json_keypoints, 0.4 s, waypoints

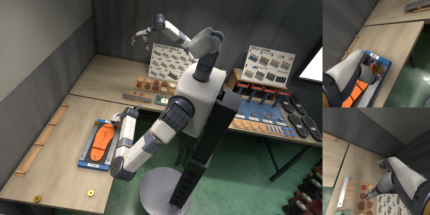R 538 -317 432, 0 0 -100, 100 0 0, 96, tips 15 -12 123, 21 106 124, 4 106 125, -13 107 122, -28 104 102. L 438 62 57, 0 0 -100, -98 21 0, 13, tips 15 -27 124, 15 -65 125, 7 -45 63, -10 -42 56, -22 -42 50. Camera -39 786 1066, 22 -70 -68, -89 -43 16
{"right": {"points": [538.1, -317.0, 552.0, 480.1, -317.0, 432.0, 596.1, -317.0, 431.9], "thumb": [15.0, -12.0, 123.1], "index": [21.1, 105.6, 124.2], "middle": [4.0, 106.2, 125.3], "ring": [-12.5, 106.7, 121.6], "little": [-28.1, 104.4, 102.2]}, "left": {"points": [438.9, 61.4, 176.7, 422.1, 65.0, 56.7, 454.6, 58.0, 56.6], "thumb": [15.1, -26.6, 124.4], "index": [15.1, -64.7, 125.0], "middle": [6.9, -44.8, 63.2], "ring": [-10.1, -42.0, 56.1], "little": [-21.9, -41.9, 50.5]}}

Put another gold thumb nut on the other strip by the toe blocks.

{"right": {"points": [538.1, -317.0, 552.0, 480.1, -317.0, 432.0, 596.1, -316.9, 432.0]}, "left": {"points": [438.9, 60.7, 173.9, 428.5, 62.9, 54.0, 448.1, 58.7, 53.9], "thumb": [15.7, -34.0, 122.9], "index": [16.2, -57.5, 123.2], "middle": [6.9, -44.8, 63.1], "ring": [-10.5, -41.5, 56.7], "little": [-21.5, -41.9, 50.3]}}
